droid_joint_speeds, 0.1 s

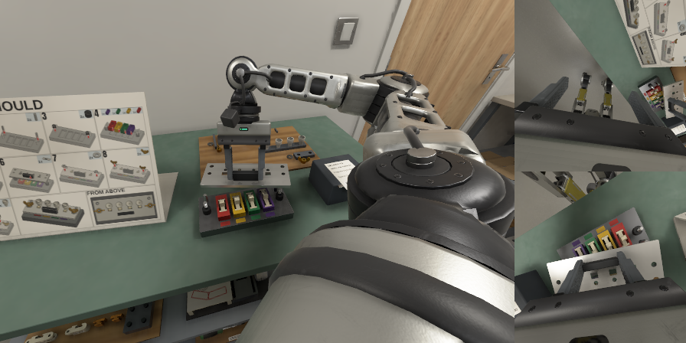R joints 72 83 -66 112 -69 99 -94, 323 -334 106, -21 29 -94, 81 58 0, 60. L joints 129 15 -102 76 -53 98 -120, 435 41 305, 0 0 -100, 0 -100 0, 110. Torso joints 383. Base. Head -53 40. Camera 91 -69 407, 46 -62 -64, -80 -60 0

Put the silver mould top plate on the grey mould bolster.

[-0.01, -0.14, 0.03, 0.28, -0.02, 0.15, -0.27, 0.58, 0.00, 0.01, 0.00, 0.01, 0.00, 0.00, 0.00, 0.00, 0.000, 0.000, 0.000, 0.00, 0.00, 0.00]
